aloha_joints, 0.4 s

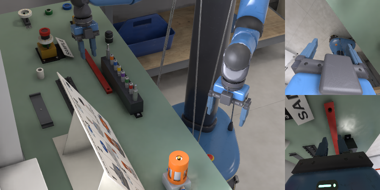R joints 27 -8 111 14 -100 -79, 380 -311 898, 14 20 -97, -82 58 0, 33. L joints 11 17 97 0 -114 -11, 520 299 981, 0 0 -100, 0 -100 0, 94. Torso joints 782. Base. Camera 1588 571 1980, -67 -35 -65, -49 87 2
[0.187, 0.299, 1.690, 0.000, -1.989, -0.187, 1.00, 0.479, -0.145, 1.936, 0.247, -1.750, -1.388, 0.36, 0.782, 0.000, 0.000, 0.000]

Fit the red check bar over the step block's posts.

[0.187, 0.299, 1.689, 0.000, -1.988, -0.187, 1.00, 0.449, -0.152, 1.926, 0.244, -1.727, -1.359, 0.42, 0.782, 0.000, 0.000, 0.000]
